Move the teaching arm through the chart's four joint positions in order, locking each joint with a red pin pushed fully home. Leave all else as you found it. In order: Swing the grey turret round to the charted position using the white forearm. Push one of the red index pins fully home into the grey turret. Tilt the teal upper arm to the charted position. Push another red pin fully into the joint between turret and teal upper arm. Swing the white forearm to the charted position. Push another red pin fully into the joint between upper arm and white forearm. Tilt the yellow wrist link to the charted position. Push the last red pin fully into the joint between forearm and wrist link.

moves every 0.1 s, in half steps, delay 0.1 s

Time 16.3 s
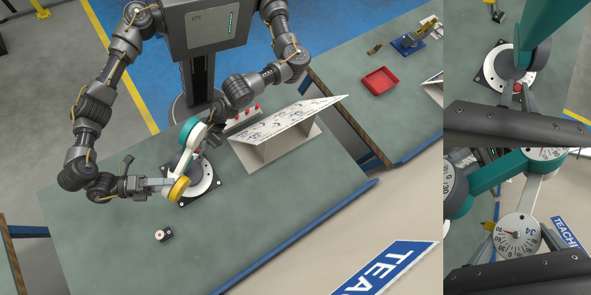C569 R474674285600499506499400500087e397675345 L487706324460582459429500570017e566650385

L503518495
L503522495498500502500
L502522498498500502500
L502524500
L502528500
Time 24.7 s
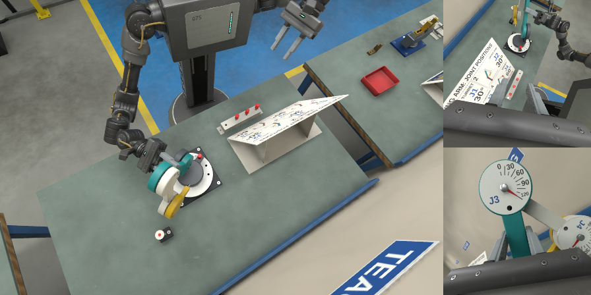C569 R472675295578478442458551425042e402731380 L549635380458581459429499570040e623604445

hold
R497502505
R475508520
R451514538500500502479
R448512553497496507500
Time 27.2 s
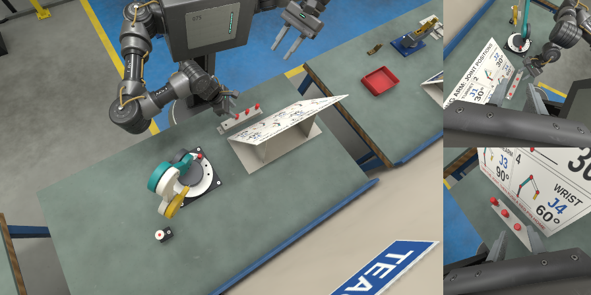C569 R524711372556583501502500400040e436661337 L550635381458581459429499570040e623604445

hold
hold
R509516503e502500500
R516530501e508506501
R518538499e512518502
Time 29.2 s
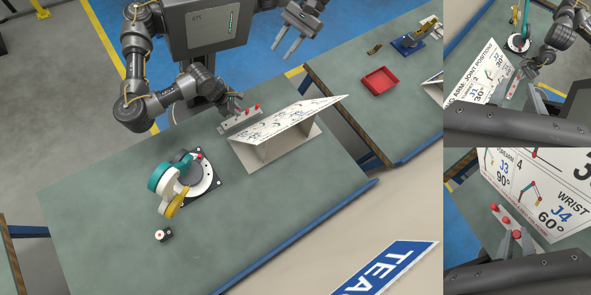C569 R529710371560580505498507400017e435661337 L550635381458581459429499570040e623604446

R463494469551528466500
R456498463553530461500 L496500499
R449502460550532458500
R442504455546536456500
R429508447541542453500e343578598
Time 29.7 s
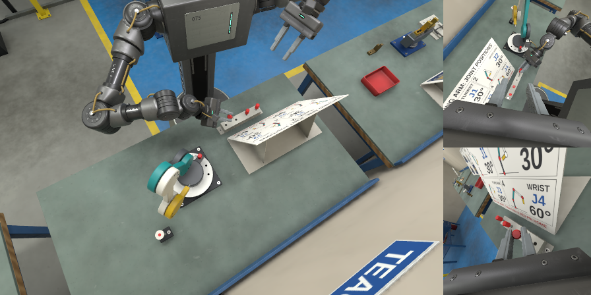C569 R517709362585551515483553417017e397685348 L549635381458581459429499570040e623604446

R416510441535544454500e353556608
R401512437527548453500e366536614
R393512436519552456500e382520614
R385512437514554461500
R381510440508556464500
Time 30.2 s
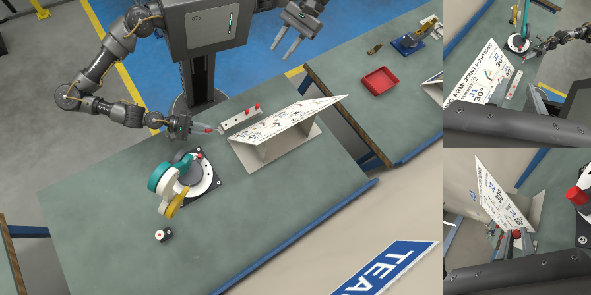C569 R492712346598515484478577441017e364693375 L549635381458581459429499570040e623604446

R377508443505560469500
R374504447503564471500
R375498451503566471500
R381494454503566471500
R402490457505560469500
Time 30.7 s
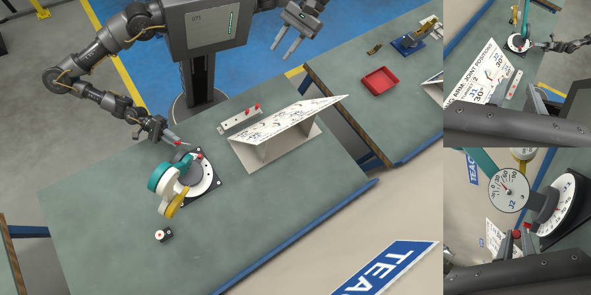C569 R461712332576493436472586458017e353692392 L549635381458581459429499570040e623604446

R427488459505552467500
R453490459505544467500e534574513
R476492461505534469500
R498494472503520479500
R508498485503510491500
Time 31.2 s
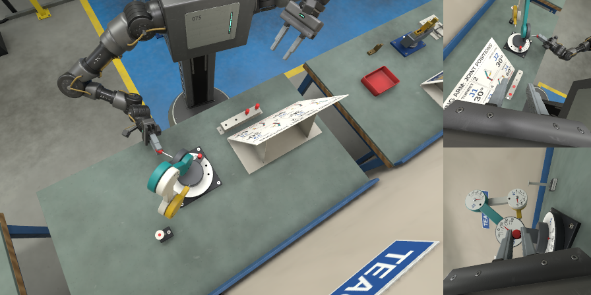C569 R451709322548481414483594469017e360707395 L549635381458581459429499570040e623604445

R509500494
R504500499
hold
hold
R510500496500498500500
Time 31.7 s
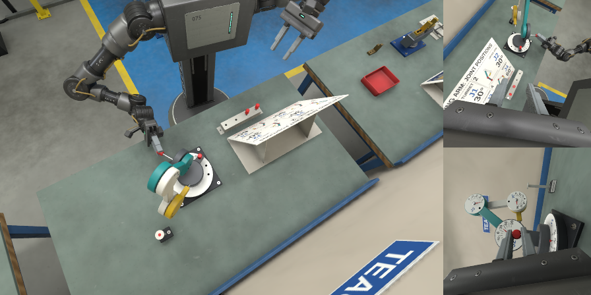C569 R452709322546481413483594470017e361709395 L549635381458581459429499570040e623604445

R517498493
R521498491
R520500489
R522500486
R522500486
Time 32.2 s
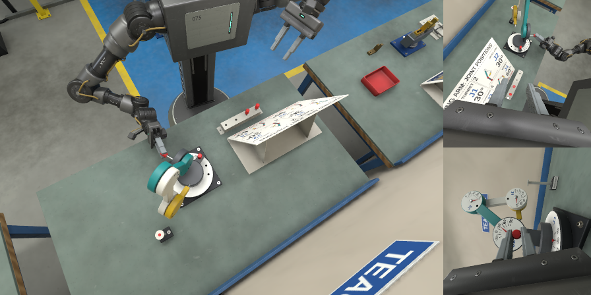C569 R457709319547481414483594470017e365713393 L549635381458581459429499570040e623604446

R526498486
R532500483
R534500482
R530500483
R524500486
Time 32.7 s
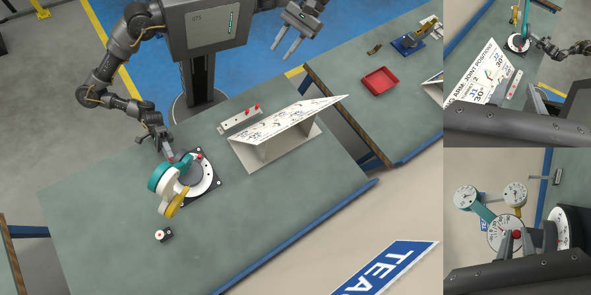C569 R464709315547481414483594470017e372718390 L549635381458581459429499570040e623604446

R518500489
R511498494
hold
hold
hold
hold
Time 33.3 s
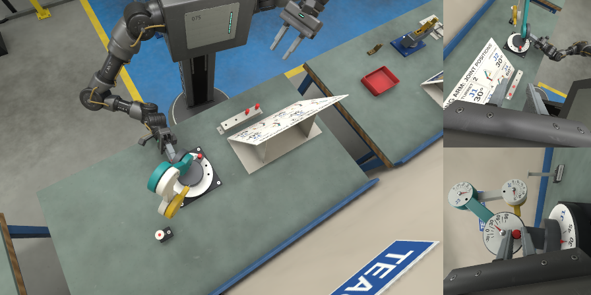C569 R466709314546481414483594470017e374719389 L549635381458581459429499570040e623604445

R502498500
R500498502500500500523
hold
hold
hold
hold
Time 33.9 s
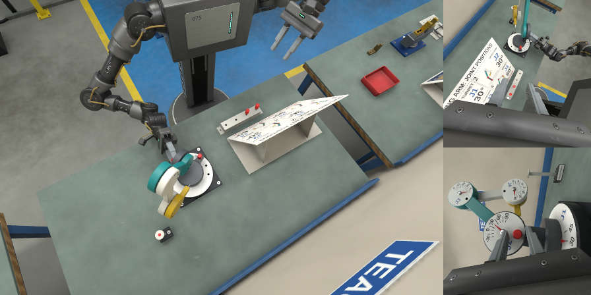C569 R466709314547481414483594470040e374719389 L549635381458581459429499570040e623604446

hold
R495500505
R475504524
R456506541498500502516
R451500538492496513500
R458490519484492527500
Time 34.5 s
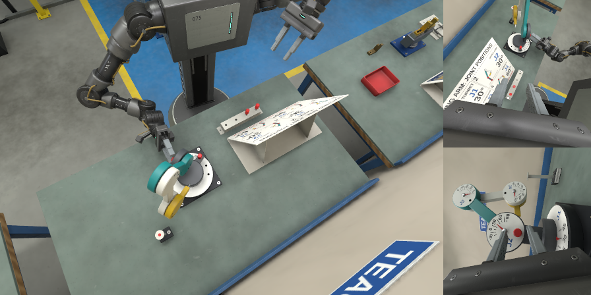C569 R460709319547481414482594470041e366715394 L549635381458581459429499570040e623604445

R474480492477488544500
R484474474470484555500
R488466463465482562500
R490464463465482562500
R490460461465482562500
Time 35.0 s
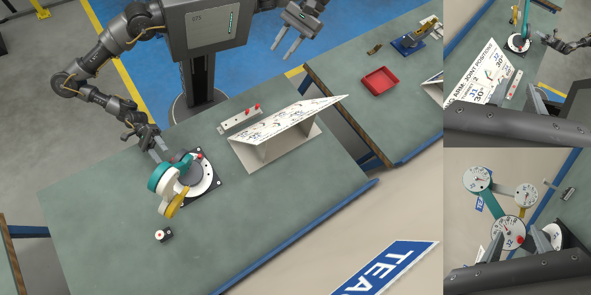C569 R455703315565485425451568445056e354691388 L549635380458581459429499570040e623604446

R487456457466482564500
R487452454466482564500
R486448450466482564500
R492440438465482562500
R501432427467480560500
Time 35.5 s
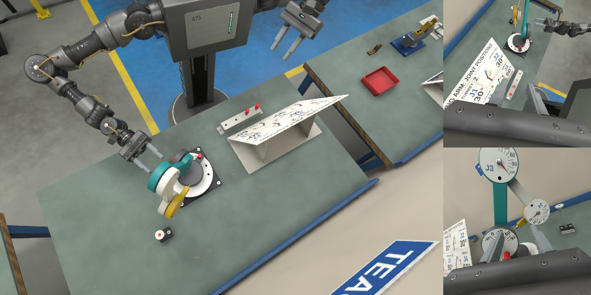C569 R452691303579504438439513422056e350672385 L549635381458581459429499570040e623604445

R514432421472480555500
R524440421480482550500e554496420
R538466435489488532500e559504424
R551490451496494515500e558512434
R557512461501500506500
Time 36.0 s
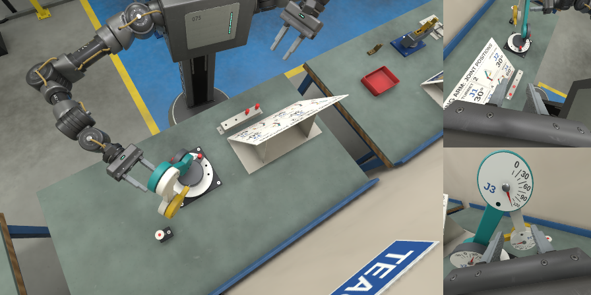C569 R458678285582524448453475415056e363673368 L549635380458581459429499570040e623604445

R555516463
R546516470
R531510481500500500460
R515504490500500500460
R506502497500500500460
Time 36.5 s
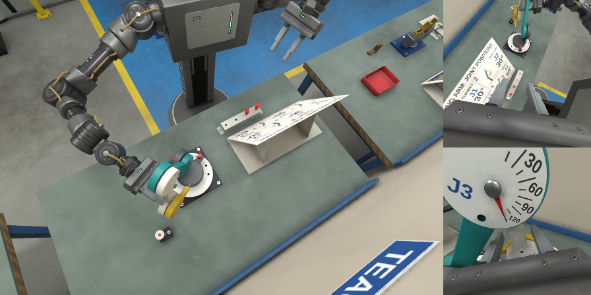C569 R469681277582525448454475415056e373677360 L549635380458581459429499570040e623604446

hold
hold
R500500502500500500460
R500500502500500500461
hold
